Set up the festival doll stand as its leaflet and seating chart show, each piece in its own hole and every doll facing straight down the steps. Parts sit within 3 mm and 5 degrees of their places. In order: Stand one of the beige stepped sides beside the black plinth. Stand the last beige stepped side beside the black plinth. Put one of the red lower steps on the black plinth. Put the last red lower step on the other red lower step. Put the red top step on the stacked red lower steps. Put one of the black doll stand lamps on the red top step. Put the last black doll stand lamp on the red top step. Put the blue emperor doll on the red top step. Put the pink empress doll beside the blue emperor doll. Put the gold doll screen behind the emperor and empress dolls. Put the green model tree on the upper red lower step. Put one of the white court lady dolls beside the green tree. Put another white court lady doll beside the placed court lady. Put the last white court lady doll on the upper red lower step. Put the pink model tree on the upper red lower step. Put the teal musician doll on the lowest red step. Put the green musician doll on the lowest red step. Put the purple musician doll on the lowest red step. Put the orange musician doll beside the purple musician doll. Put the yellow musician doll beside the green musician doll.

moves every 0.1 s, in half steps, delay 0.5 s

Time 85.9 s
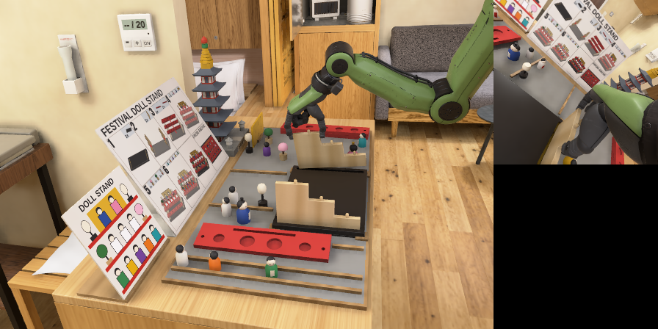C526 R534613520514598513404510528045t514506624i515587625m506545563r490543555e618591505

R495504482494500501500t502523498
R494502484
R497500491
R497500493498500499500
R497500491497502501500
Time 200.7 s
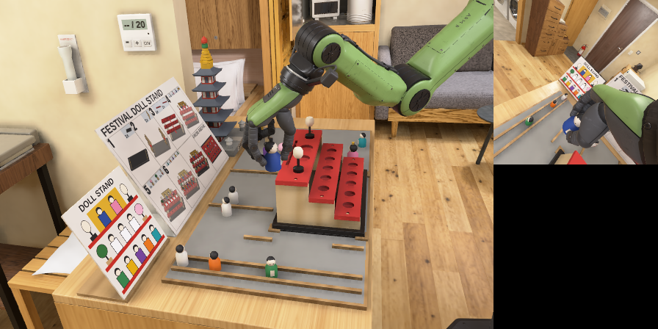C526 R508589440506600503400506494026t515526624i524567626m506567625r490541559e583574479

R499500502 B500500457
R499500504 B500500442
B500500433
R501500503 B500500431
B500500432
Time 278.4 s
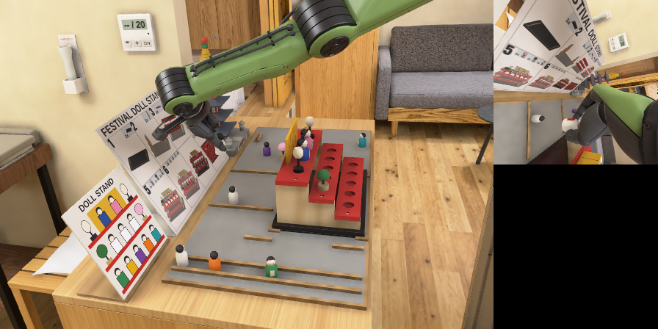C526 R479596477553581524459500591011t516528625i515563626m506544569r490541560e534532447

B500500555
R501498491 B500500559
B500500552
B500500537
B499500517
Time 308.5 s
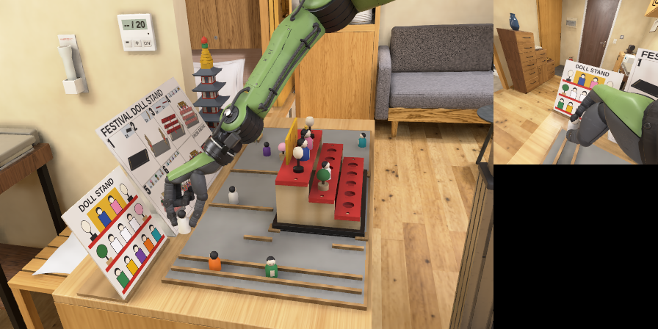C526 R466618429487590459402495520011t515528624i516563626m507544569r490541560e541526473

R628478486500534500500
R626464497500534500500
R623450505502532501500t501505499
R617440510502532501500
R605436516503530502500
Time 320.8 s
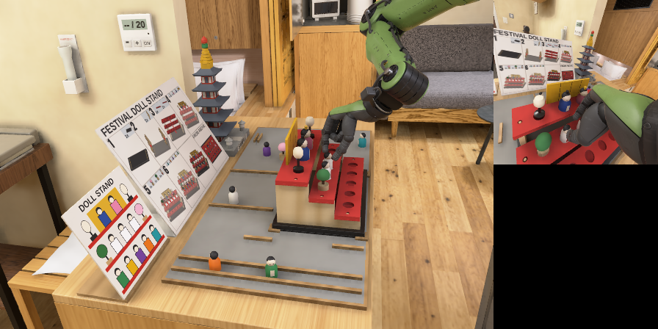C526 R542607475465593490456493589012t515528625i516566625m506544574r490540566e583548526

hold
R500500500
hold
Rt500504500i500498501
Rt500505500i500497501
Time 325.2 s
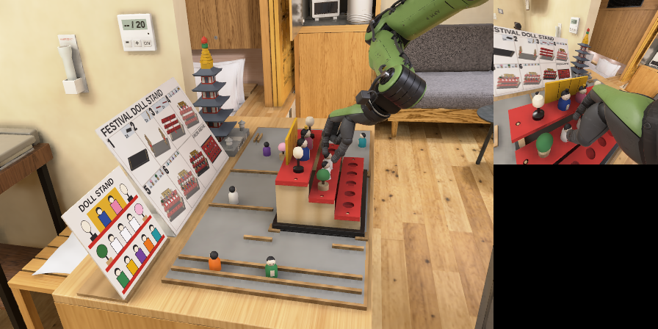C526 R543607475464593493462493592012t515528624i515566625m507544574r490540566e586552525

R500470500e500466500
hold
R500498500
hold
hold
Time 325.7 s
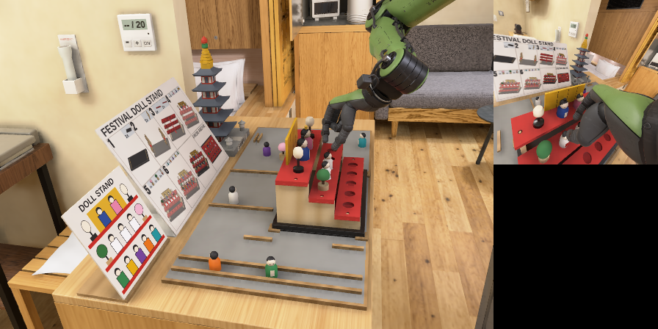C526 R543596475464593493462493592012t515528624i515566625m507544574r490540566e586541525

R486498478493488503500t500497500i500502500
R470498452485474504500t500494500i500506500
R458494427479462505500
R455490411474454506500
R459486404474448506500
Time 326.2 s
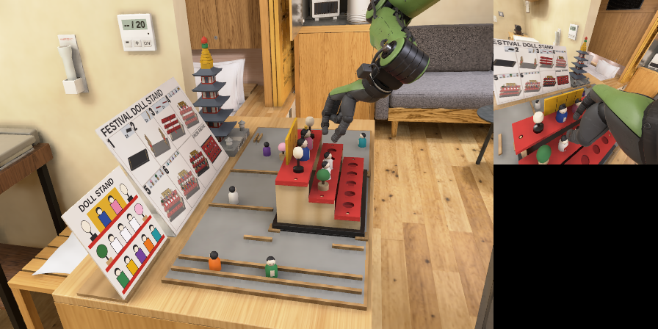C526 R542594475464593493462493592012t515528624i515566625m507544574r490540566e586540525

R471484405472444505500
R481482404473444504500
R485484405476444503500
R484488414479448502500
R489492446486466503500
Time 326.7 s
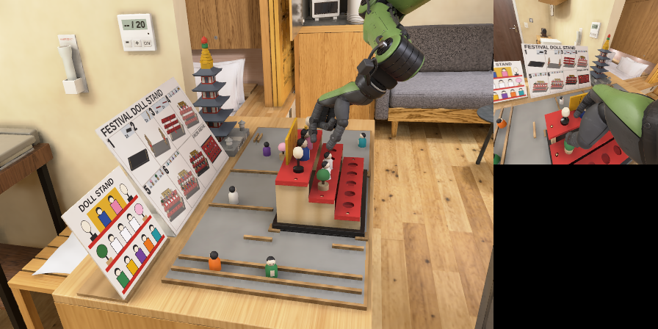C526 R534592458466589468437504578020t515523624i516571625m506544574r490540566e578534524

hold
hold
hold
R496500485494490501500
R486500471492478502500
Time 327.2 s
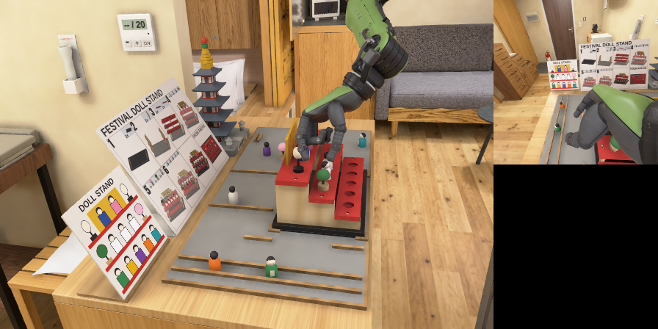C526 R529589435486578439409514539021t515522624i516572625m506544574r490540566e568524523

R476502464489468502500
R468504468488464504500
R462508481491466503500
R459512496492470504500
R455516513495476504500
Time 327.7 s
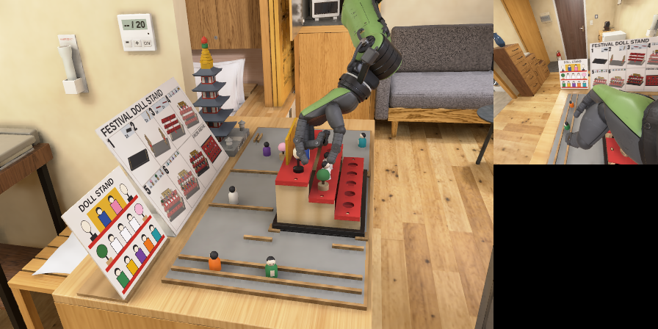C526 R528588432490576436406514532021t515522624i516572625m506544574r490540566e567523522

R451516522495482504500
R449516533498486503500
R446514540498488503500
R448514547499490504500
R452512549501492503500
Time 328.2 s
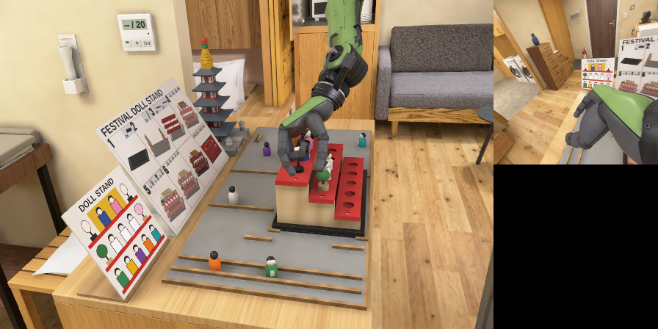C526 R520590427507571429401513503021t515522624i516572625m506544574r490540566e562518520

R454514553501494503500
R455512559502496504500
R455510561
R457506565502500504500
R460506569502500504500
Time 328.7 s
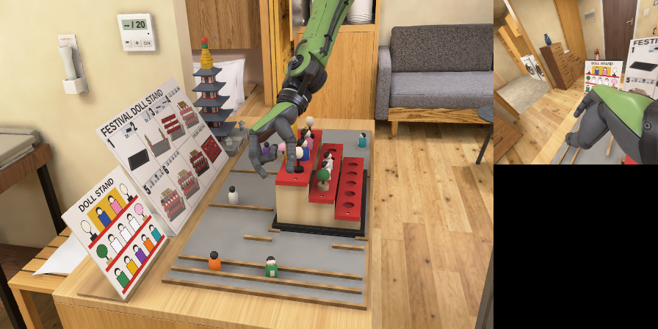C526 R508594435513569429401510491021t515522624i516572625m506544574r490540566e561516520

R461506575504500505500
R461504582505502503500
R464500587505502503500
R467496594
R472492597502500504500
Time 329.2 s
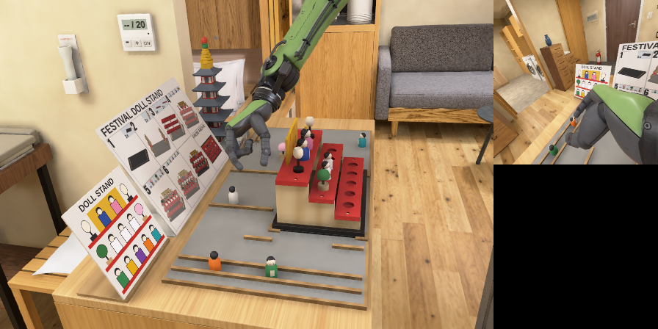C526 R496596451514571431401508488021t515522624i516572625m506544574r490540566e561516520

R476486598504500505500
R483480592505502503500
R490482578503502502500
R496486555503500502500
R498494530
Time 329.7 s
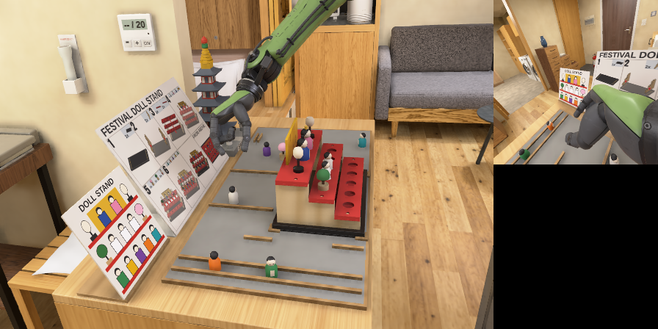C526 R486597475511573433401505489021t515522624i516572625m506544574r490540566e561517520

hold
hold
R499500497
hold
R500506500e500508500
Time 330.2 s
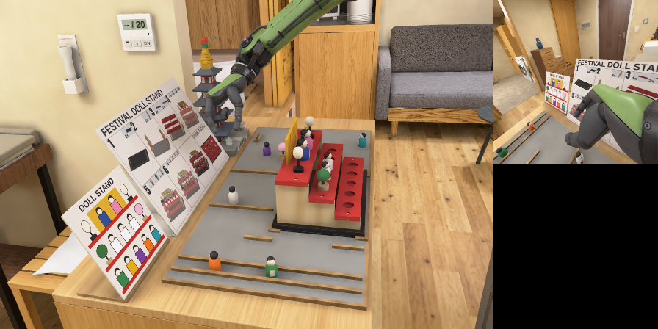C526 R483593494509575435401502490021t515522624i516572625m506544574r490540566e562517520

R500518500e500520500
R500532500e500534500
R498544499e502544501
R498556499e504552501
R498560499e506556502
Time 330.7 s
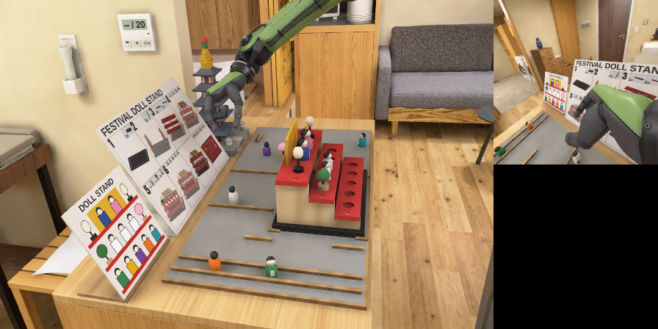C526 R483593496509576435401502489021t515522624i516572625m506544574r490540566e561518520

R498554499e502552501
R497550501e502550501
R497546501e500546500
R497548501498498499500e502548501
R497550501e502548501
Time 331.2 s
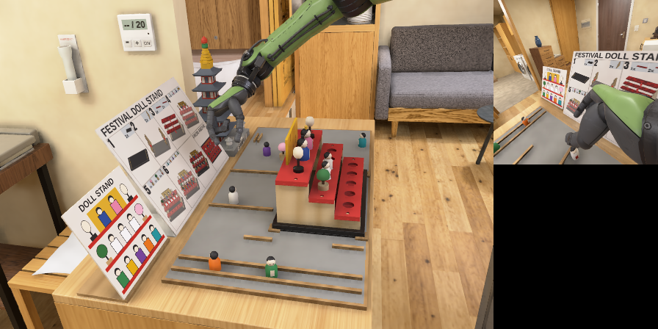C526 R483605496508576435401502490021t515522624i516572625m506544574r490540566e562529520

R497550501e502548501
R497548501e500548500
R497548501e500546500
R497546501e500546500
R498538499e497542498
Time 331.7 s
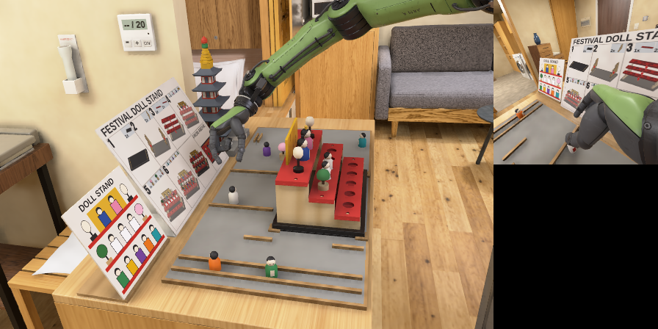C526 R483618496508576435400502490021t515522624i516572625m506544574r490540566e562542520

R498526499e497528498
hold
hold
hold
hold
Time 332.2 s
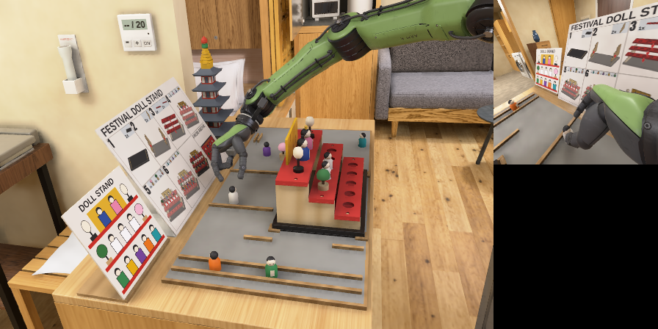C526 R483629496508576435401502490021t515522624i516572625m506544574r490540566e562552520

hold
R502510494506498502500
R504518488512496504500
R503524478514498505500
R504528473511502505500
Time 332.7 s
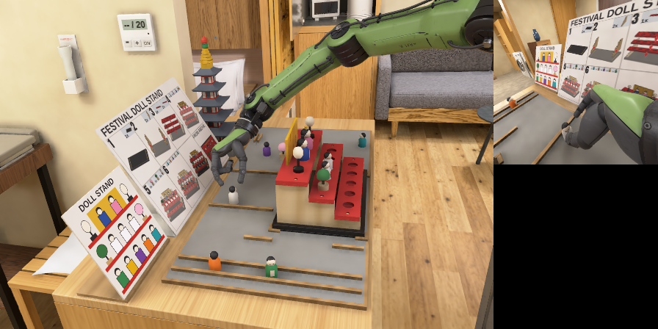C526 R482631496509576435401502489021t515522624i516572625m506544574r490540566e561555520

R504526476509504504500
R503520485505504503500
R502510494503502502500
hold
R501500498
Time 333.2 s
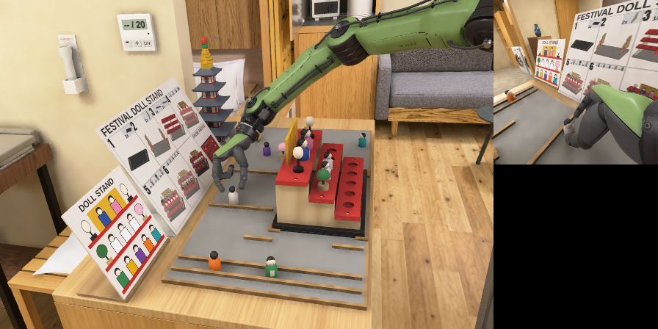C526 R483636492507581442401500489021t515522624i516572625m506544574r490540566e562555520

hold
Rt500505500i500497500
Rt500506500i500496500
hold
Rt500504500i500496500
Rt500504500i500496500
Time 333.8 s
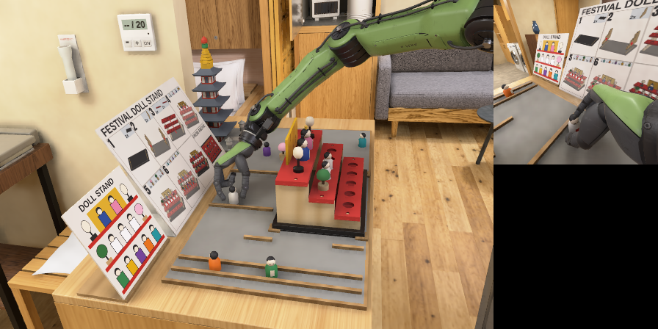C526 R483638490505583444400499490021t515522624i516572625m506544574r490540566e562556520

Rt500504500i500496500
Rt500501500i500495500
Rt500503499i500497499
Ri500497499m500500497r500501498
Rt500507499i500495499r500500497
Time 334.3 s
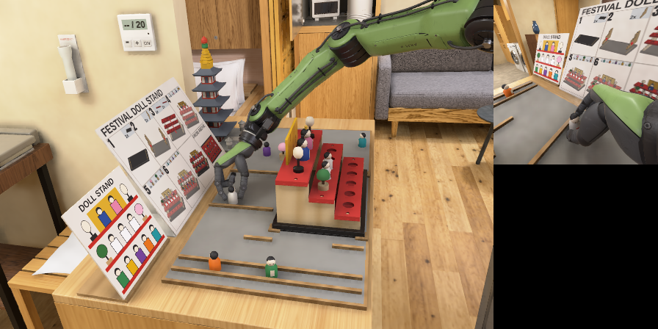C526 R483638490505583444400499490011t515529624i516566625m506544574r490540566e562556520

Rt500506499m500500497r500500497
Rm500500497r500500497
Rr500501498
R500498500
R500490500e500490500
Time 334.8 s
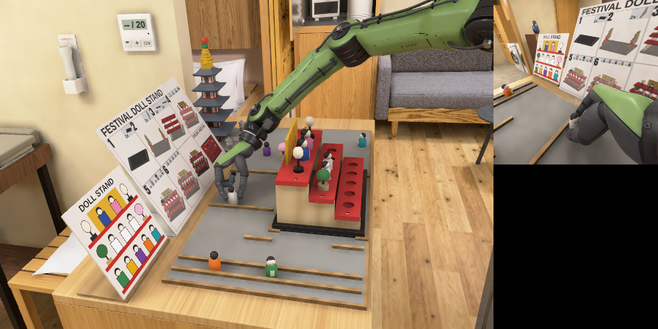C526 R483638490505583444400499490010t515530624i515565625m507544572r490540564e562556521

R500476500e500476500
R501458498e498460499
R503446499e497450498
R503442499e497446498
R503446499e498450499
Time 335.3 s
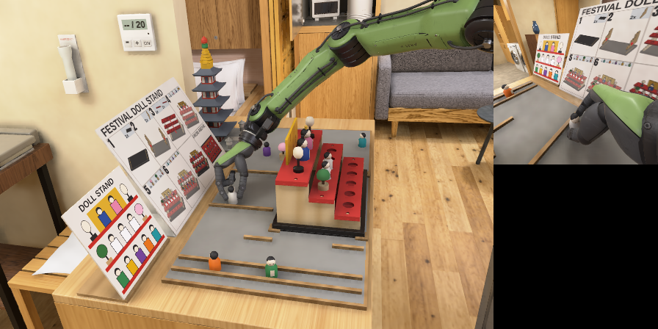C526 R483638490505583444400499490009t515530625i515565626m507544569r490541561e562555520

R503450499e500452500
R504454501e502456501
R504464501e506464502
R504482498
hold
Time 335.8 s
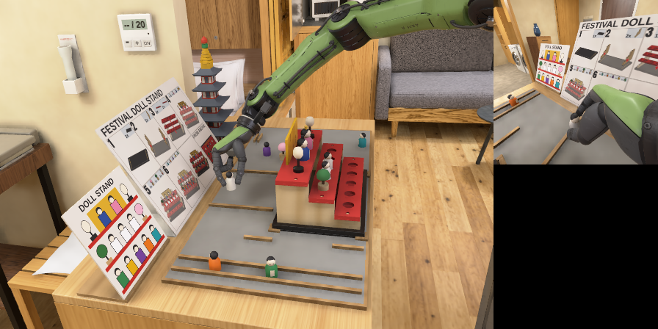C526 R483626490505582444401500490009t515530625i515565626m507544569r490541561e562545520

hold
hold
hold
R498500474499502502500
R497500444498504503500
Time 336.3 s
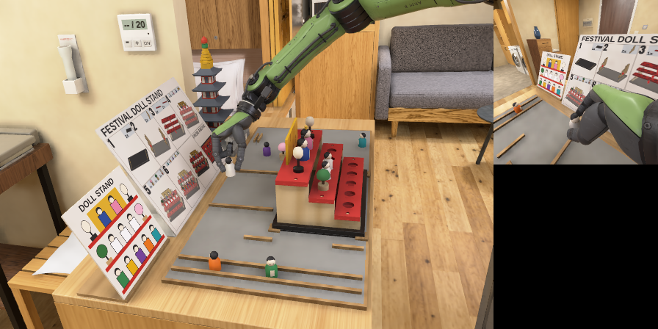C526 R484618490505583444400499490009t515530625i515565626m507544569r490541561e562535521

R498500414497508505500
R503498397495510507500
R508490389494510505500
R512482391494508505500
R514474395495510507500
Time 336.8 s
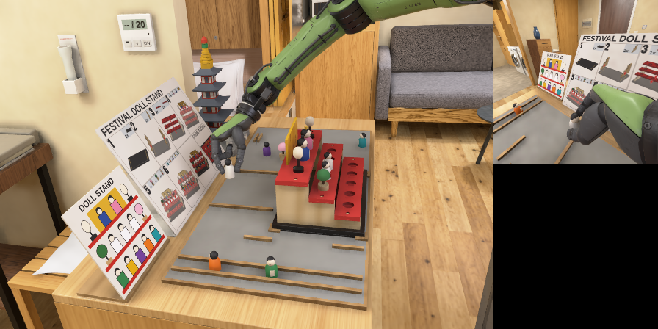C526 R483619487504582443400498491009t515530625i515565626m507544569r490541561e562536520

R520470400495512507500
R526458399494516505500
R534446402494520505500
R540438413495524507500
R542436432497528505500
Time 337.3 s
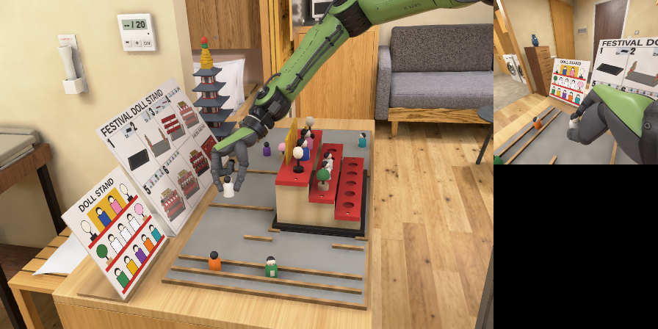C526 R484615458494580440400493501009t515530625i515565626m507544569r490541561e562538520

R542440456497532505500
R540444477498536503500
R538450497499540502500
R538456512500544500500
R539464524502548497500
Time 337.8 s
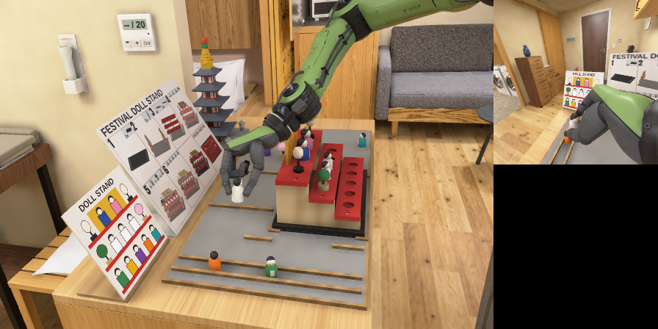C526 R493602435478576439403488520009t515530625i515565626m507544569r490541561e562542518

R544470535503548492500
R546476539502546489500
R543480539502544489500t499505499m500500499
R539486534502536489500
R531490529503526492500
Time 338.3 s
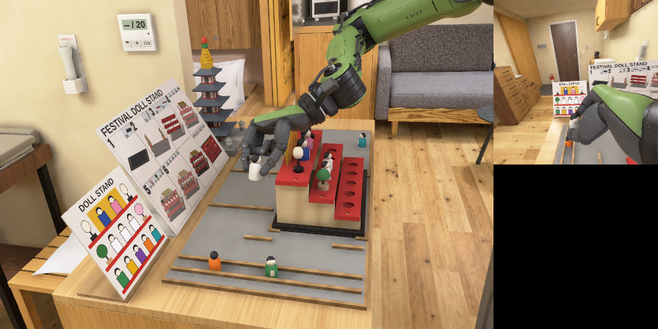C526 R502589435457576451417487554009t515530625i515565626m507544569r490541561e565552515

R518494517502514497500
R505498506501506498500
hold
hold
hold
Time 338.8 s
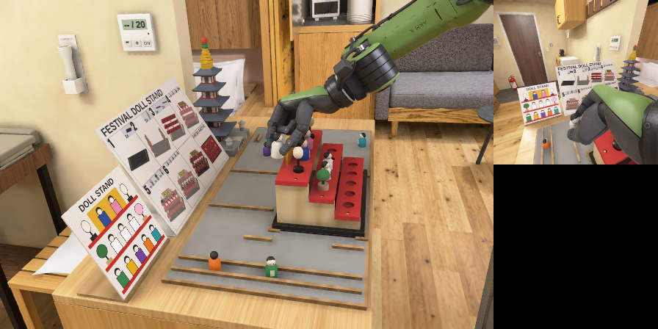C526 R513584444449580468439492579009t514530625i515565626m507544568r490541561e569563509

R500500500
B496500496
B485500487
B469501475
R508496510t502505499 B455501463
B446502455
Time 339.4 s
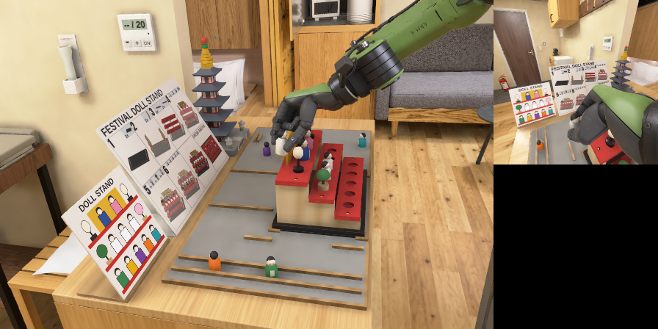C526 R514584445449581470441492580009t514530625i515565626m507544568r490541561e569564509

B442503452
R503500499 B445502454
B453502463
B466501473
R493502493501500498500 B482501485
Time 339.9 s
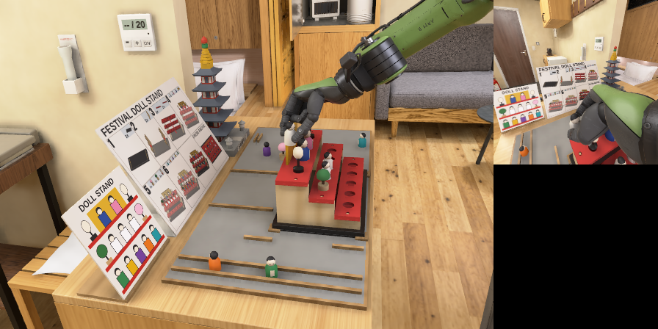C526 R524584465447581475447492585010t514530625i515565626m507544568r490541561e588563529

hold
hold
hold
hold
hold
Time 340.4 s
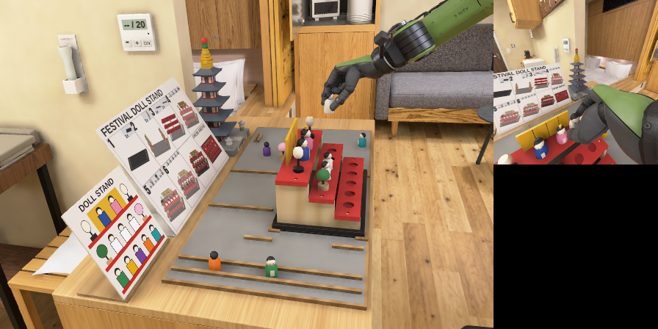C526 R548584500443580482459492591010t515530625i515565626m507544568r490541561e615564551

hold
hold
R498500496
hold
hold
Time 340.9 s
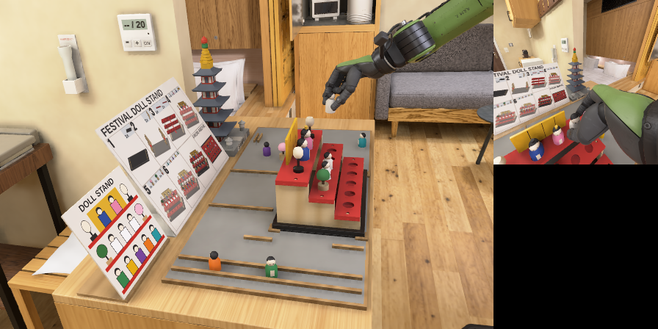C526 R547584500444581482459492591010t515530625i515565626m507544568r490541561e615564550

R502500501
R500512500e500512500
R498528499t499505499e500528500
R500544500e502542501
R501554498e503546502
